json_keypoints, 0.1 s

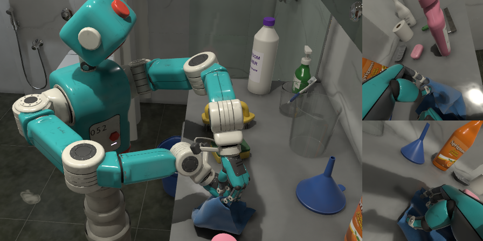R 418 123 27, -12 32 -94, 92 40 2, 25, tips 10 7 82, 10 55 83, 4 29 49, -6 26 43, -14 26 39. L 474 42 125, -18 -27 -95, -98 0 18, 0, tips 8 -26 81, 11 -36 82, 4 -30 42, -6 -28 37, -14 -28 34. Camera 789 -336 654, -62 53 -58, 65 76 1
{"right": {"points": [432.9, 84.5, 139.9, 397.5, 113.7, 26.8, 438.8, 131.8, 27.5], "thumb": [10.2, 6.9, 82.0], "index": [9.7, 54.8, 82.9], "middle": [4.4, 28.9, 48.5], "ring": [-6.3, 26.3, 43.2], "little": [-14.4, 25.7, 39.0]}, "left": {"points": [495.0, 73.4, 238.3, 463.8, 41.6, 126.4, 483.4, 41.6, 122.7], "thumb": [7.7, -26.0, 81.4], "index": [11.1, -35.7, 81.7], "middle": [4.2, -29.5, 41.8], "ring": [-6.2, -28.0, 37.0], "little": [-14.1, -27.8, 33.9]}}

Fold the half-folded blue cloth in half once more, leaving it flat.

{"right": {"points": [433.0, 86.1, 132.0, 397.2, 115.3, 19.0, 438.8, 133.4, 19.6], "index": [9.7, 54.6, 82.9], "middle": [4.4, 28.9, 48.3], "ring": [-6.3, 26.3, 43.3], "little": [-14.4, 25.7, 39.1]}, "left": {"points": [494.9, 73.3, 238.3, 463.7, 41.5, 126.4, 483.3, 41.5, 122.7], "thumb": [11.5, -38.9, 76.3], "index": [12.5, -25.6, 77.4], "middle": [4.1, -29.6, 41.8], "ring": [-6.3, -27.6, 37.3], "little": [-13.9, -27.8, 34.0]}}
